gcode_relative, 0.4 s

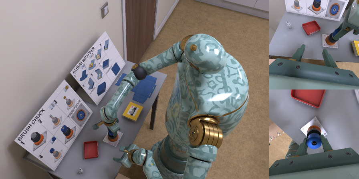R 447 26 885, -1 -1 -100, 69 -72 0, 43. L 394 170 911, 63 -33 -70, -47 -88 -1, 60. Base. Camera 299 652 2137, 2 -60 -80, -100 -4 1

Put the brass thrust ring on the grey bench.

T1 G91 G1 X-0.7 Y0.0 Z2.9 A0.4 B-0.2 C18.4 S33.4
